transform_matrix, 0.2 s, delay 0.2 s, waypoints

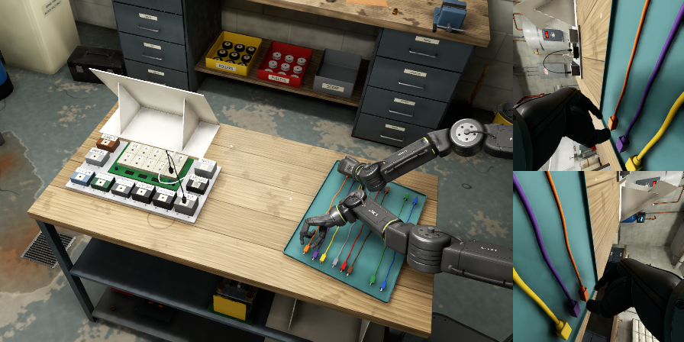R 671 -172 33, 0 -71 -71, 100 0 0, 10, tips 13 23 104, 13 55 105, 5 37 62, -8 34 55, -17 33 50. L 669 182 33, 0 71 -71, -100 0 0, 10, tips 13 -24 104, 13 -56 105, 6 -37 62, -9 -34 55, -18 -33 50. Base. Camera 476 960 1214, 30 -60 -74, -87 -49 5
right matrix: -0.002 1.000 0.004 0.671 0.707 0.004 -0.707 -0.172 -0.707 0.002 -0.707 0.033; gripper: 0.010; thumb: 0.013 0.023 0.104; index: 0.013 0.055 0.105; middle: 0.005 0.037 0.062; ring: -0.008 0.034 0.055; little: -0.017 0.033 0.050
left matrix: 0.002 -1.000 -0.004 0.669 -0.706 -0.004 0.708 0.182 -0.708 0.001 -0.706 0.033; gripper: 0.010; thumb: 0.013 -0.024 0.104; index: 0.013 -0.056 0.105; middle: 0.006 -0.037 0.062; ring: -0.009 -0.034 0.055; little: -0.018 -0.033 0.050
base: 0.000 0.000 0.000

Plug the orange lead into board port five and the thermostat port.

right matrix: -0.001 1.000 0.007 0.671 0.718 0.006 -0.696 -0.173 -0.696 0.004 -0.718 0.021; gripper: 0.011; index: 0.013 0.056 0.105; little: -0.018 0.033 0.050
left matrix: 0.008 -1.000 -0.008 0.670 -0.716 -0.011 0.698 0.184 -0.698 0.000 -0.716 0.020; thumb: 0.013 -0.023 0.104; little: -0.018 -0.033 0.049
base: 0.001 0.000 0.000
